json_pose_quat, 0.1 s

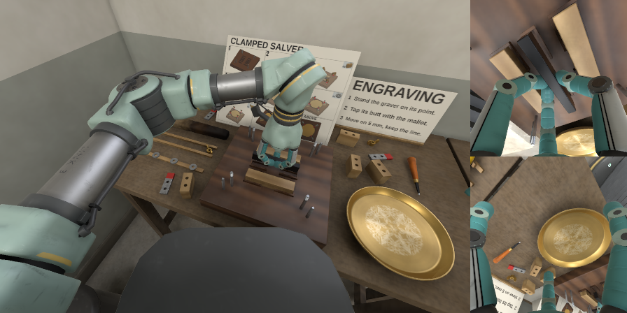R 223 -502 966, 0 0 -100, 0 100 0, 142, tips 0 -82 147, 71 41 147, -71 41 147. L 436 -111 886, 2 1 -100, 94 -35 1, 7, tips 0 18 146, 6 -5 143, -6 -6 143. Base. Head 0 49. Camera 103 -4 1288, 66 0 -75, 0 -100 0
{"right": {"position": [0.223, -0.502, 0.966], "rotation": [0.000, 0.001, 1.000, -0.002], "gripper": 0.142, "thumb": [0.000, -0.082, 0.147], "index": [0.071, 0.041, 0.147], "middle": [-0.071, 0.041, 0.147]}, "left": {"position": [0.436, -0.111, 0.886], "rotation": [0.002, 0.822, 0.569, 0.011], "gripper": 0.007, "thumb": [0.000, 0.018, 0.146], "index": [0.006, -0.005, 0.143], "middle": [-0.006, -0.006, 0.143]}, "base": [0.000, 0.000, 0.000], "head": [0.000, 0.850]}

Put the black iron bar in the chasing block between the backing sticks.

{"left": {"position": [0.436, -0.112, 0.886], "rotation": [0.006, 0.822, 0.569, 0.011], "gripper": 0.006, "thumb": [0.000, -0.008, 0.129], "index": [0.003, 0.013, 0.136], "middle": [-0.004, 0.011, 0.136]}}
